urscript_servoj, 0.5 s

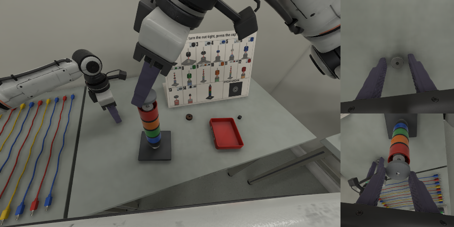R joints 94 22 -61 113 -83 93 22, 367 35 282, 13 42 -90, -95 31 1, 48. L joints 76 37 -83 86 79 -88 -17, 516 203 15, 0 0 -100, -91 -42 0, 45. Torso joints 321. Base. Head -5 52. Camera 145 -7 482, 61 -5 -79, -9 -100 0
servoj([1.6422, 0.3755, -1.0566, 1.9670, -1.4497, 1.6171, 0.3848]) # right
rq_move(159) # right
servoj([1.3310, 0.6522, -1.4412, 1.5010, 1.3843, -1.5393, -0.2980]) # left
rq_move(165) # left
set_torso([0.321])
set_base([0.000, 0.000, 0.0000])
set_head([-0.0889, 0.9086])

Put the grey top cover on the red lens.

servoj([1.6190, 0.3840, -1.0715, 1.9889, -1.4722, 1.6011, 0.3871]) # right
rq_move(166) # right
set_base([0.000, 0.000, -0.0001])
set_head([-0.0870, 0.9089])
